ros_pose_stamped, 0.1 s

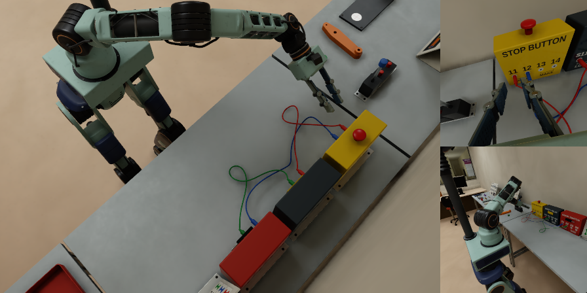R 641 433 138, 81 -2 -59, -2 -100 1, 34. Base. Camera 823 -237 1174, -30 28 -91, 73 69 -3
pose: {position: {x: 0.6405, y: 0.4330, z: 0.1382}, orientation: {x: 0.891, y: -0.007, z: 0.453, w: 0.008}}
gripper: {position: 0.0337}
base: {forward: 0.0000, left: 0.0000, turn_left: 0.000}

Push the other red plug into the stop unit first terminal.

pose: {position: {x: 0.6054, y: 0.4338, z: 0.1732}, orientation: {x: 0.892, y: -0.009, z: 0.452, w: 0.011}}
